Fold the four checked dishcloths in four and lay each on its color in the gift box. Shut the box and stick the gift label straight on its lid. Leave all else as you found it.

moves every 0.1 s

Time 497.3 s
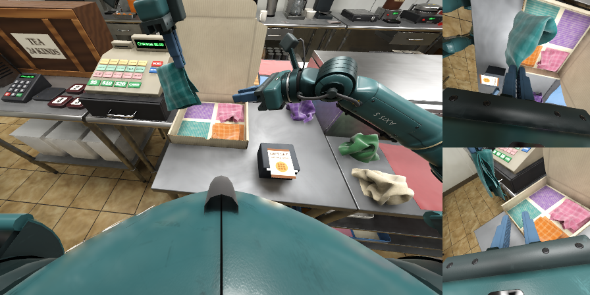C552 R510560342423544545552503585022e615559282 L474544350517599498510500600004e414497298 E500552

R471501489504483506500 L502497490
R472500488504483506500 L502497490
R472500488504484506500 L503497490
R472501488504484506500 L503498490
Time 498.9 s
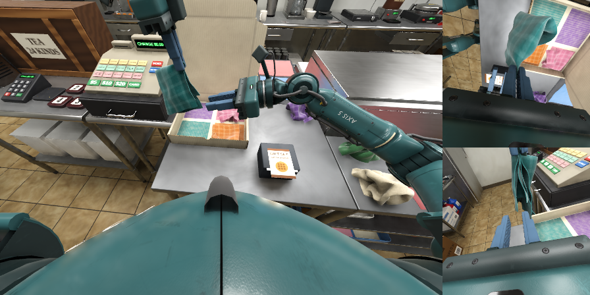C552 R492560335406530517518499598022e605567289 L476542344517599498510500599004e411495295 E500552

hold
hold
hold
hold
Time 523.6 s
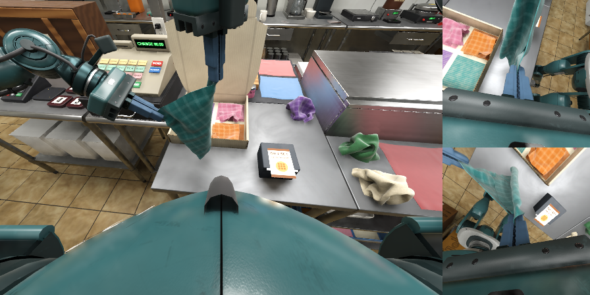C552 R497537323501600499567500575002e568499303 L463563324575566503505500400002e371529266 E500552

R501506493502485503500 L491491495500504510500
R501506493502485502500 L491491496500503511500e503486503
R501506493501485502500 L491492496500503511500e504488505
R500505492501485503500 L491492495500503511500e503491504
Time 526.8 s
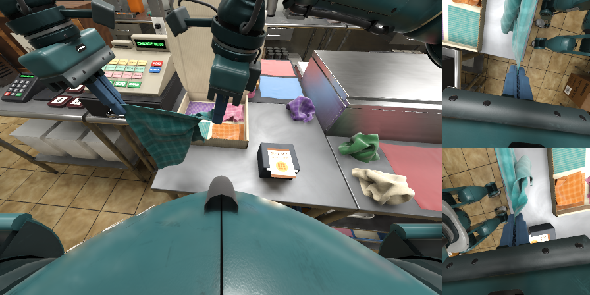C552 R498552309480598503510499599002e582513305 L447552315521598498490500400002e377513272 E500552

hold
hold
hold
hold
hold
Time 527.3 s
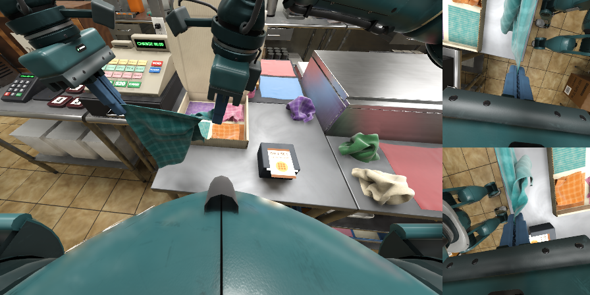C552 R498552309480598503510499599002e582513305 L447552315521598498490500400002e377513272 E500552

R500500501498506501500
R499500501496513502500
R499500501495517502500e504495497
R500500501496517502500
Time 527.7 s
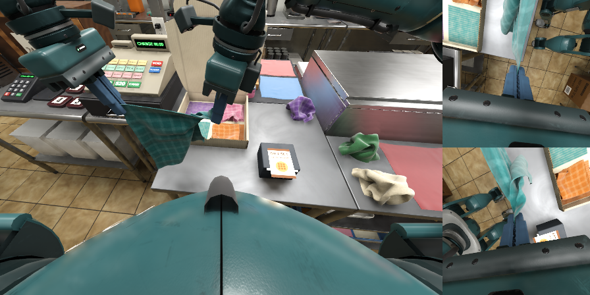C552 R497553310478598501529505595002e583512305 L447552315521598498490500400002e377514272 E500552

R500499500496517502500
R500500500496517502500
R499500501496517502500
R499500501496516502500
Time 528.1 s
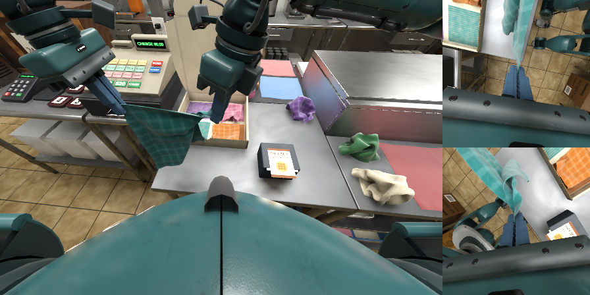C552 R497552310475597501552512584002e585511304 L447552315521598498490500400002e377514272 E500552

R499499501495516502500
R500499501495517502500
R500500502496517502500
R499500501496516502500
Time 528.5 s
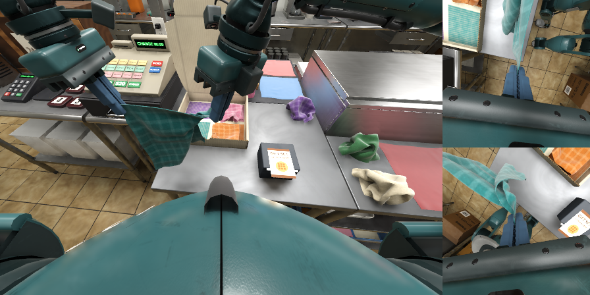C552 R497552311473596501571519568002e586510303 L447552315521598498490500400002e377514272 E500552

R499499501496516502500
R500500501496517502500
R500500501496517502500
R500500501495517502500
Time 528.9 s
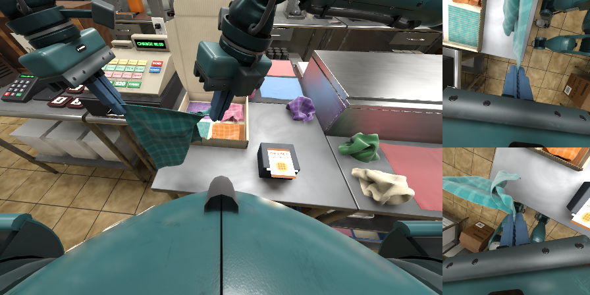C552 R497552311470595503585525547002e587509302 L447552315521598498490500400002e377514272 E500552

R500500500494516502500
R500500500494516503500
R500500500494516503500
R501500499494516503500
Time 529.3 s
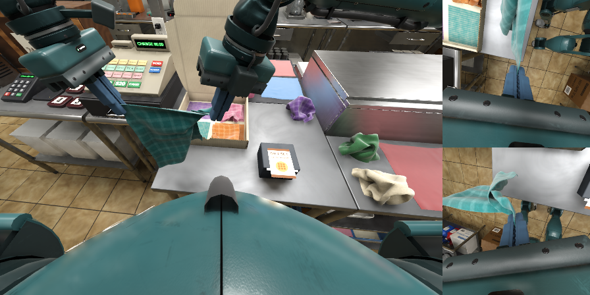C552 R497552311466594501592532522002e589509301 L447552315521598498490500400002e377514272 E500552

R501500499494516503500
R501501500493515503500
R501501500493515503500
R501501500493516503500
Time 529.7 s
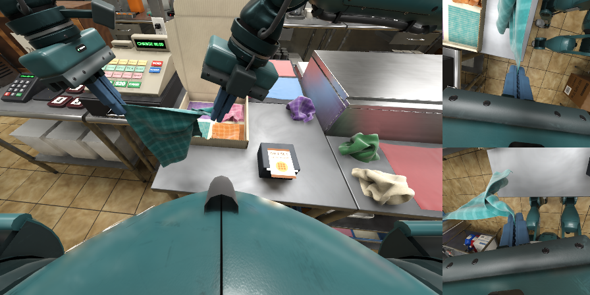C552 R497553311462593500592538497002e592510300 L447552315521598498490500400002e377514272 E500552

R500500500494516503500e506496495
R500500500494516503500
R501500500494516503500
R501500500494516503500
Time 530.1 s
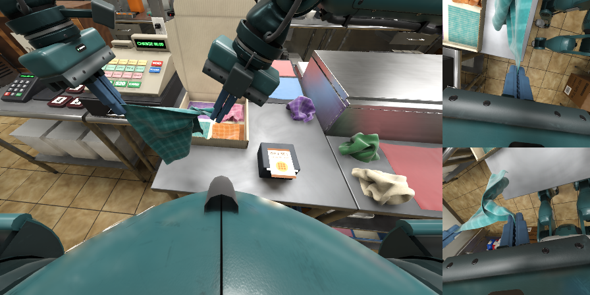C552 R497553311458591502587541471002e594509298 L447552315521598498490500400002e377513272 E500552

R501500500493516503500
R501500500493516503500
R501500500494516503500
R501500500494516503500
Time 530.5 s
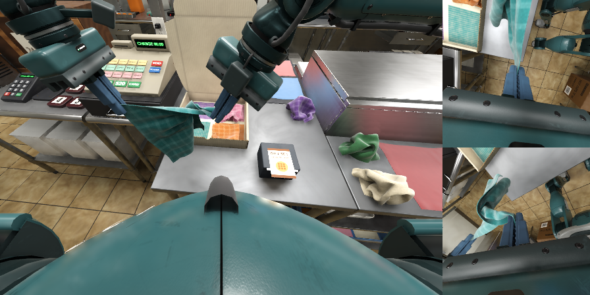C552 R497552311454589504574541447002e596508297 L447552315521598498490500400002e377513272 E500552

R502500500492515503500
R502500500491515503500
R502501499491515503500
R502501499491515503500
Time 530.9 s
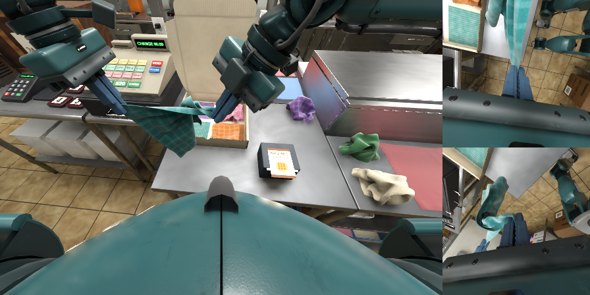C552 R498553311449586503558537427002e598508295 L447552315522598498490500400002e377513272 E500552

R502500499491514503500
R502500499491514503500
R502500499490515502500
R502500499490515502500
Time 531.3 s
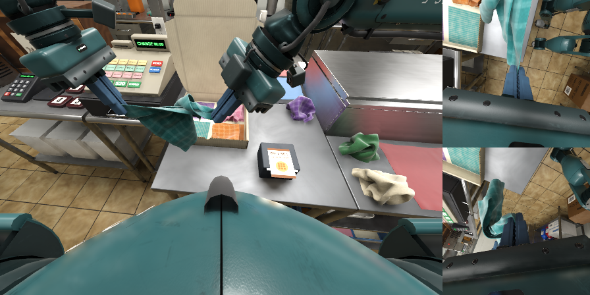C552 R497552310445584502539528412002e600509294 L448552315522598498490500401002e377513272 E500552

R503501499491515502500
R504501499491515503500
R504501500491515503500e506496493
R504501500490515502500
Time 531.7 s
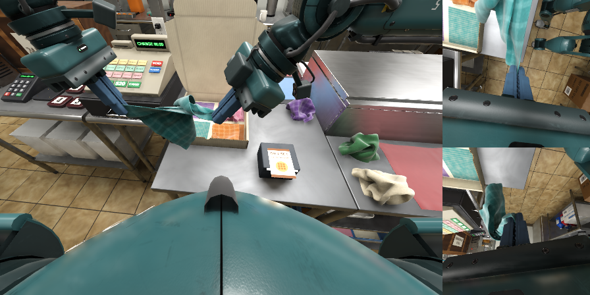C552 R498552310441581503520519404002e603508292 L448552315522598498490500401002e377513272 E500552

R504501500490515501500
R504502500491515502500
R505502499491516502500
R505501499491515501500e503484488
